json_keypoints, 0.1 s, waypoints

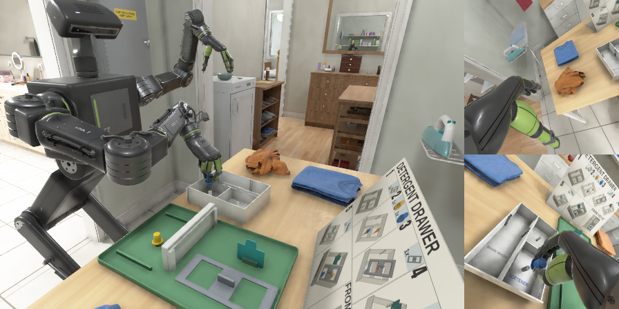R 426 24 92, 0 0 -100, 96 -28 0, 13, tips 15 33 125, 24 60 125, 6 62 125, -10 43 56, -22 42 51. L 299 420 394, 0 0 -100, -100 0 0, 96, tips 15 12 123, 21 -106 124, 4 -106 125, -13 -107 122, -28 -104 102. Base. Camera 720 -675 487, -28 88 -39, 95 31 2
{"right": {"points": [425.8, 24.6, 212.2, 410.2, 28.8, 92.1, 442.0, 19.4, 92.2], "thumb": [14.7, 32.7, 124.5], "index": [23.8, 59.6, 125.3], "middle": [5.9, 62.0, 124.8], "ring": [-10.1, 43.2, 55.9], "little": [-21.8, 41.5, 51.1]}, "left": {"points": [299.4, 420.2, 514.1, 241.1, 420.2, 394.3, 357.1, 420.0, 393.9], "thumb": [15.0, 12.0, 123.1], "index": [21.1, -105.7, 124.2], "middle": [4.0, -106.2, 125.3], "ring": [-12.6, -106.9, 121.5], "little": [-28.1, -104.4, 102.2]}, "base": [0.0, 0.0, 0.000]}

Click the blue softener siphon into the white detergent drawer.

{"right": {"points": [425.0, 25.4, 198.0, 415.4, 27.7, 78.0, 435.2, 21.9, 78.1], "thumb": [15.6, 41.8, 121.5], "index": [22.8, 55.6, 124.0], "middle": [5.9, 57.5, 123.3], "ring": [-10.2, 42.9, 55.8], "little": [-21.3, 41.4, 51.3]}, "left": {"points": [298.4, 419.7, 514.5, 240.2, 419.8, 394.6, 356.2, 419.6, 394.4]}, "base": [0.2, 0.1, 0.000]}
